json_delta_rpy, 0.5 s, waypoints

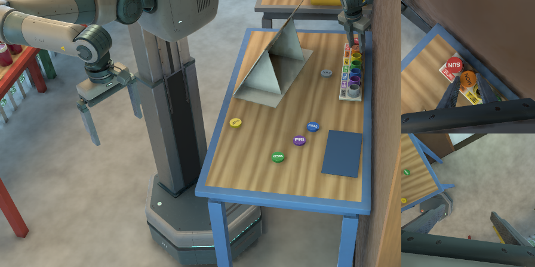R 409 -532 459, 0 0 -100, 0 -100 0, 128. L 352 664 54, 2 24 -97, 100 -8 1, 44. Base. Camera 1394 -998 1356, -59 44 -67, 67 73 -11

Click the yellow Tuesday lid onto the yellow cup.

{"right": {"position": {"x": 0.7, "y": 1.4, "z": 0.6}}, "left": {"position": {"x": -0.8, "y": 0.2, "z": -0.1}, "rotation": {"roll": -0.1, "pitch": 0.6, "yaw": 0.0}, "grip": 0.46}}
